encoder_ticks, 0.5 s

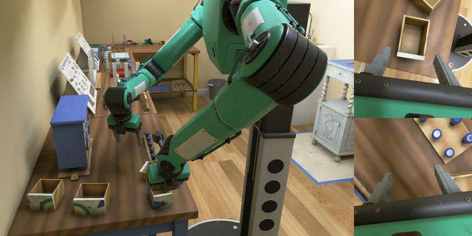R joints 44 1 -76 84 44 -115 5, 440 44 99, -11 -34 -93, -94 34 -1, 76. L joints 66 80 -123 120 -96 18 -51, 321 319 80, 12 -54 -84, -98 -22 0, 79. Torso joints 857. Base. Camera 343 1092 625, -7 -92 -39, -100 7 1
2546,2064,1183,3005,2545,736,2106,76,2795,2957,649,3409,960,2249,1472,79,857,0,0,2048

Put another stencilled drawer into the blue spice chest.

2553,2052,1186,2982,2631,765,2338,81,2794,2956,648,3409,960,2248,1472,79,858,0,0,2048
